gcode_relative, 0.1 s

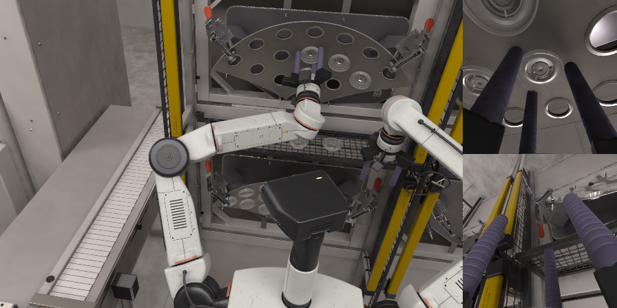R 491 -227 471, 17 0 -98, -38 92 -7, 83. L 682 13 751, 91 0 42, -7 99 15, 64. Camera -524 74 1236, 80 12 -59, 16 -99 2

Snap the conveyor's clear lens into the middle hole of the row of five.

T1 G91 G1 X0.6 Y-0.3 Z-0.2 A0.0 B0.0 C0.0 S84.0
T2 G91 G1 X-1.5 Y-1.3 Z-1.1 A0.0 B0.0 C0.0 S46.8
